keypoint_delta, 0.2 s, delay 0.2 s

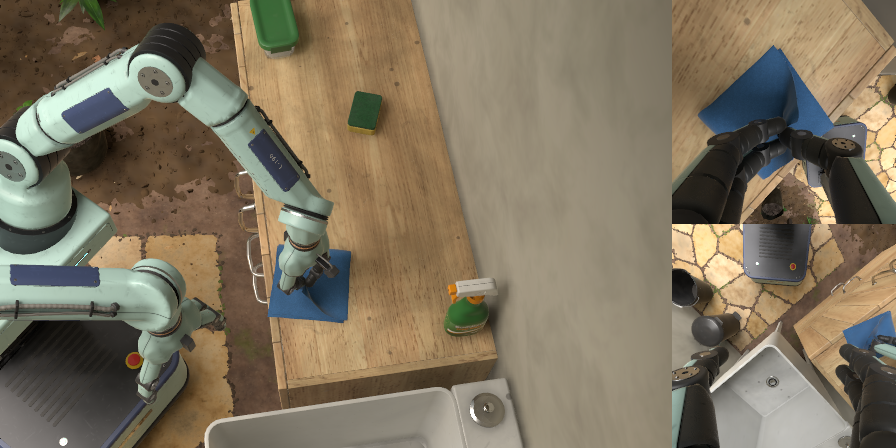R -249 1423 450, 1 100 -1, 58 0 81, 145, tips 0 -85 177, 15 83 179, -15 83 179. L -53 1634 681, -5 100 -4, -63 -7 -77, 0, tips 0 5 172, 15 -6 175, -15 -7 176. Camera 2509, 1 90 44, 100 -1 0

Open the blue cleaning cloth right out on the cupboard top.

R550551560526501521488498478t500513499i500483499m500483499 L529501529472489470472496469t500481489i500515493m500516492
